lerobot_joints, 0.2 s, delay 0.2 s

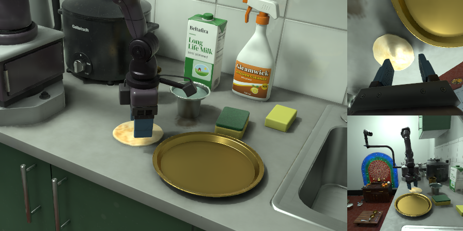R joints 5 46 9 115 -10 21 -30, 352 23 49, -4 5 -100, 64 -76 -6, 57. Camera 806 -708 552, -40 78 -49, 87 49 6
{"j1.pos": 5.2, "j2.pos": 46.2, "j3.pos": 8.6, "j4.pos": 114.9, "j5.pos": -9.6, "j6.pos": 21.5, "j7.pos": -30.2, "grip.pos": 61}

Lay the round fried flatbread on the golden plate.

{"j1.pos": 4.3, "j2.pos": 52.1, "j3.pos": 7.3, "j4.pos": 112.8, "j5.pos": -10.3, "j6.pos": 17.7, "j7.pos": -29.8, "grip.pos": 46}
